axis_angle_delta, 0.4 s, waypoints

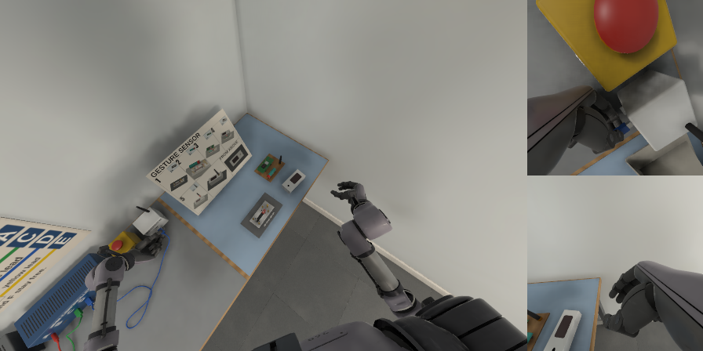R 358 -371 1004, 55 29 -78, 30 -94 -14, 28, tips 15 26 124, 22 69 125, 5 68 125, -11 40 66, -27 38 59. L 450 386 845, 62 -75 -23, 12 -20 97, 3, tips 15 -38 124, 21 -57 125, 5 -56 125, -12 -43 56, -28 -40 50. Base. Head -18 65. Camera 218 -19 1656, 40 -13 -91, -31 -95 0

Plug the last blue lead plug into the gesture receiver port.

right position: 0.0 0.0 0.0; gripper: 2.8; thumb: -0.1 0.0 0.0; index: 0.0 0.0 0.0; ring: 0.0 0.0 -0.1; little: 0.0 0.1 0.0
left position: 1.0 0.7 0.3; rotation: 0.04 -0.60 0.80 0.2; gripper: 0.0; thumb: 0.6 -3.9 -2.3; index: -0.2 2.1 -1.0; middle: 0.0 2.1 -1.3; ring: 0.0 0.0 0.0; little: 0.0 0.0 0.0
base: 0.0 0.0 0.0
